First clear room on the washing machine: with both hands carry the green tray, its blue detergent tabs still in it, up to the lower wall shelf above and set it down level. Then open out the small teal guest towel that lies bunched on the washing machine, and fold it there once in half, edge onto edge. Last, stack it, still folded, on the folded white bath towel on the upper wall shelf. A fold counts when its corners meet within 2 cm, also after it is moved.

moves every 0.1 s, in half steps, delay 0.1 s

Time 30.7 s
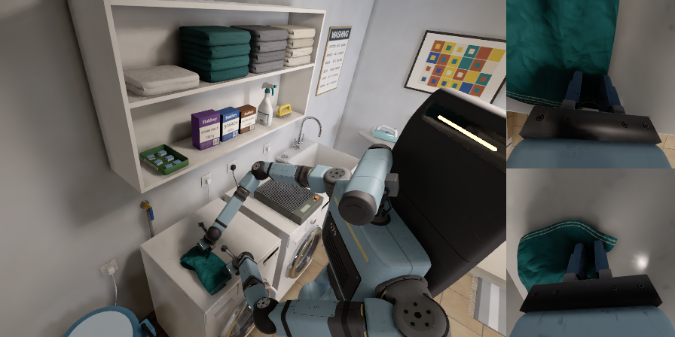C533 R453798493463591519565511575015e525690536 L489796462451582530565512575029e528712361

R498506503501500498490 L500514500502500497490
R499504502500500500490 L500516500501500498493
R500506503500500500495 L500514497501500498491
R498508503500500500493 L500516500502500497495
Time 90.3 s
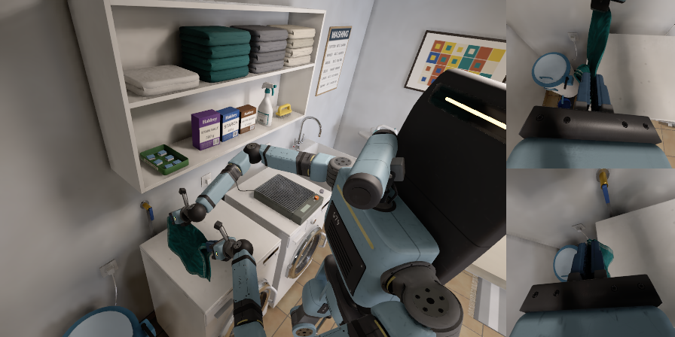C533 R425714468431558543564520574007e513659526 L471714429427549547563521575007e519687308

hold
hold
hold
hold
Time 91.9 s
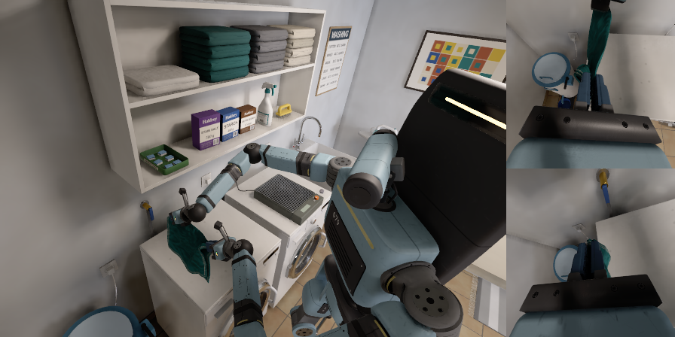C533 R425714468431558543564520574007e513659526 L471714429427549547563521575007e519687308

R491558491 L493558490
R487578488 L488578486
R488592486 L489592485
R491596489e493544462 L491596486
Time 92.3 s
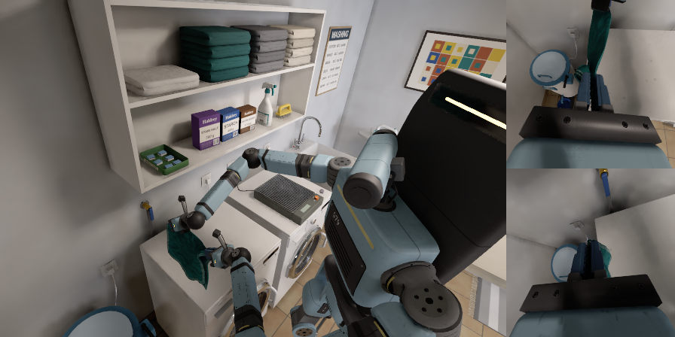C533 R423726466431558543564520574007e511665522 L470726427427549547563521575007e522692307

R500590497e497540470 L500590497
R510576510500500503500e505534489 L510580510
R523566527 L523566527
R532556538 L533556539
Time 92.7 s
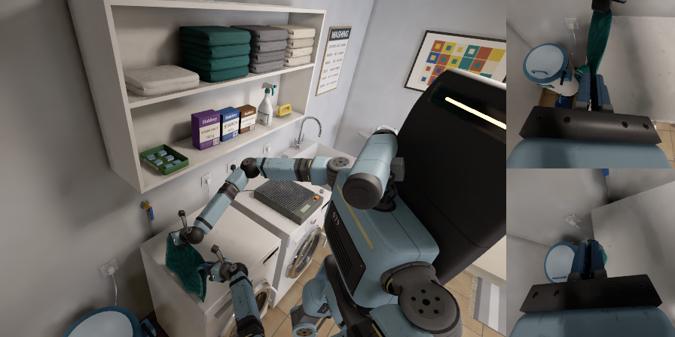C533 R423746466431557544564520574007e511674516 L469745426427549547563521575007e527702310

R537552547 L539552546
R541552550 L542552548
R541550550 L543552549
R542552551 L543550549
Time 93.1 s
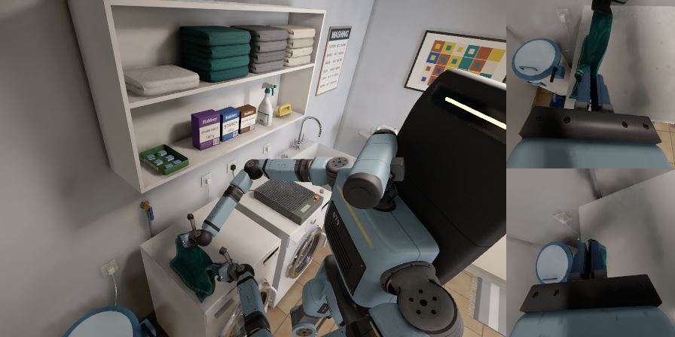C533 R431758475430557544564521574007e516679522 L477758436427549547563521575007e532711319

R541550550 L542550548
R539548546 L539550546
R535546540 L536546542
R528542536e515508516 L531540535
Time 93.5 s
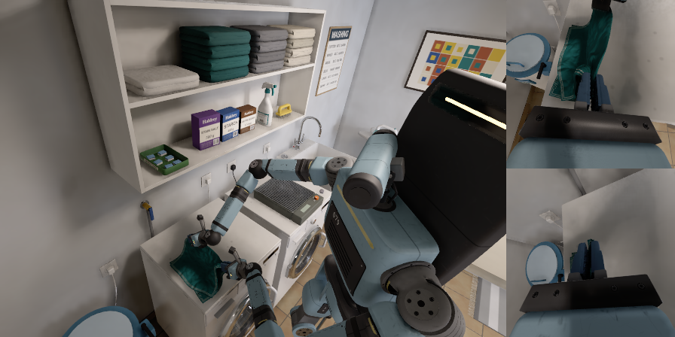C533 R440769486430557544564521574007e522683529 L486769447427549547563521575007e538719330

R521532525 L522530524
R513518517 L514520515500502500500
R506508509 L505510506
L503502502
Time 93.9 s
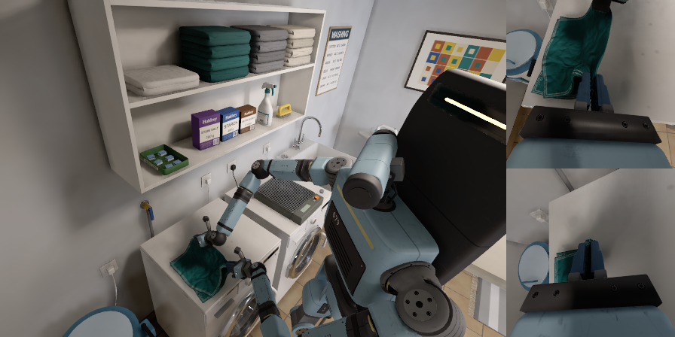C533 R445776492430557544564521574007e525685532 L491776452427549548563521575007e542723337

hold
hold
hold
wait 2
R498498499 L500496500
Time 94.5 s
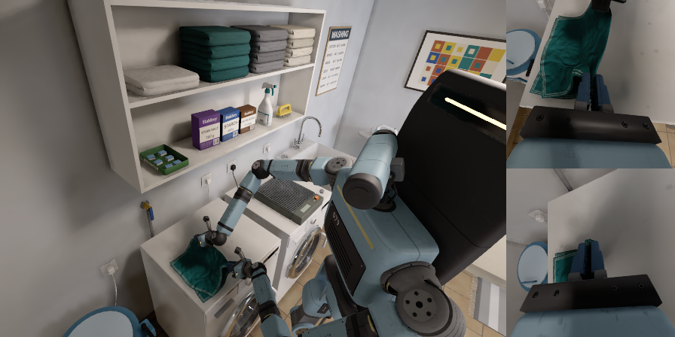C533 R446776492431557544564521574007e525685532 L491776453427549548563521575007e542723337

R496484495 L498484496
R491466491 L493468490
R486440485 L486440482
R482416477499500502500 L481416476
